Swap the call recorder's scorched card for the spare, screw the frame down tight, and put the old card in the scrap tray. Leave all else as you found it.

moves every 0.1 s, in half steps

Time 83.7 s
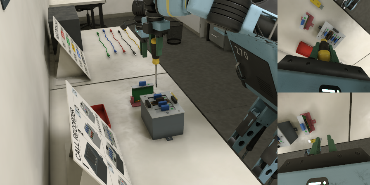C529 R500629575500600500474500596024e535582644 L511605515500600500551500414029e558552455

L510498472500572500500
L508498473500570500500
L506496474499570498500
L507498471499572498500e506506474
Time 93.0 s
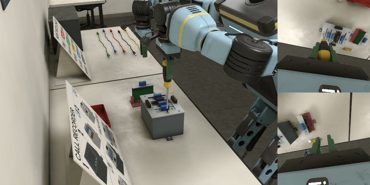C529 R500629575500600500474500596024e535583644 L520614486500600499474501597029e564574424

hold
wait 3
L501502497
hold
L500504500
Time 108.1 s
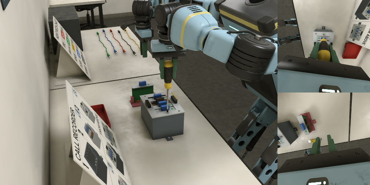C529 R500629575500600500474500596024e535583644 L520615485500600499400500493029e565572423

hold
L500506500
L500508500
L500510500
L500512500
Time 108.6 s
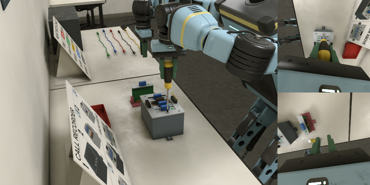C529 R500629575500600500474500596024e535583644 L520615485500600499400500493029e565572423

L500512500500494500500
L498514501500478500500
L498514496502468499500
L500514496503464501500
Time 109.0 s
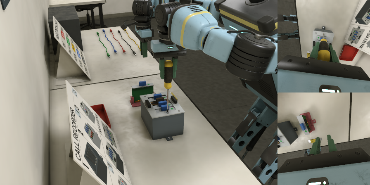C529 R500629575500600500474500596024e535583644 L520615485499600499402499479029e565572423

L502512499501464502500
L500512500500464500500
L496514502499464498500
L500512500500464500500
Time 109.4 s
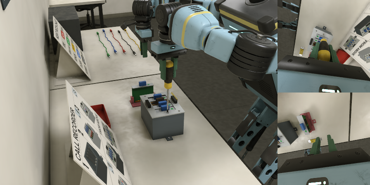C529 R500629575500600500474500596024e535583644 L520615485499600499411499454029e565571423

L500512500500464500500
L500512500500464500500
L500512500500464500500
L499512498500464500500
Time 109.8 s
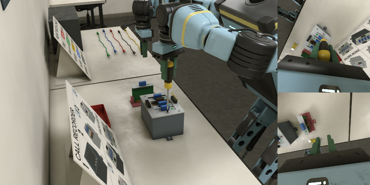C529 R500629575500600500474500596024e535583644 L520615485499600499425498434029e565571423

L499512498500464500500
L499514498500464500500
L499512498500462500500
L499512498500462500500
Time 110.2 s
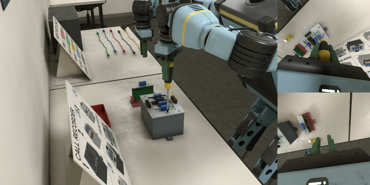C529 R500629575500600500474500596024e535583644 L520615485499600499449498414029e566570423

L499514498500464500500
L499514498500464500500
L499512498500464500500
L499512498500464500500
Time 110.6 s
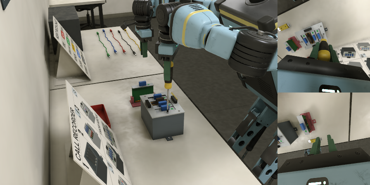C529 R500629575500600500474500596024e535583644 L520615485499600499474499404029e566569423

L499514498500464500500
L499514498500464500500
L497512499499464498500
L497512499499464498500
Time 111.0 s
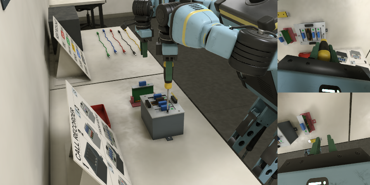C529 R500629575500600500474500596024e535583644 L520615484499600499500499400029e566569423

L501512502498464501500
L501512502498464501500
L499514498500464500500
L498512496502464499500
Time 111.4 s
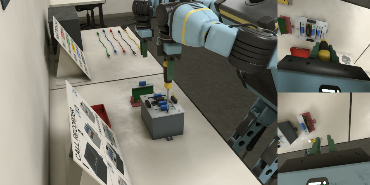C529 R500629575500600500474500596024e535583644 L520615485499600498527499404029e566568424

L499512498500462500500
L499514498500462500500
L499514498500464500500
L499512498500464500500
